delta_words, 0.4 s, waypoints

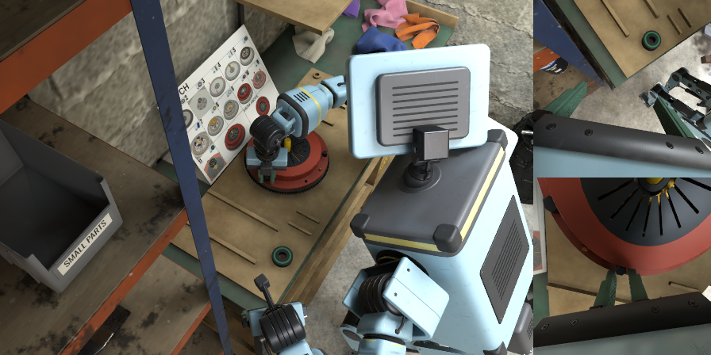R 0 1166 808, 0 100 0, 100 0 -5, 21. L 11 1083 381, -9 88 47, 98 0 19, 110. Base. Camera 1237, 0 82 57, 100 0 0

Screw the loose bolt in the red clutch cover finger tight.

R right 0 tipaway 0 close 21 L right 0 B500500500
